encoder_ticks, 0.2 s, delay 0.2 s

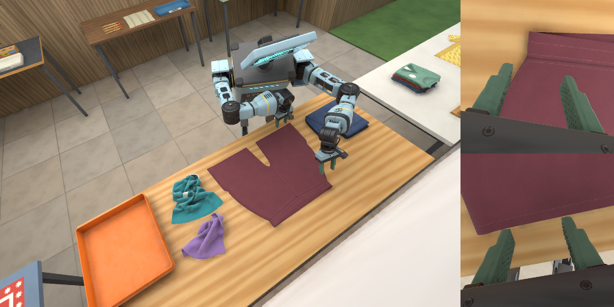R joints 128 -1 -89 107 96 -89 82, 336 86 885, 0 0 -100, 45 -90 0, 53. L joints 128 32 -94 75 75 -79 60, 697 238 899, 36 10 -93, 26 -96 0, 53. Torso joints 331. Base. Camera 1198 -231 1874, -57 -1 -82, 9 99 -8
3504,2033,1032,3270,3139,1036,2984,53,3500,2410,977,2896,2907,1154,2728,53,331,0,0,2048

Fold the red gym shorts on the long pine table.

3486,1918,1015,3199,3117,1053,2983,49,3464,2362,967,2819,2861,1203,2746,49,336,0,0,2048
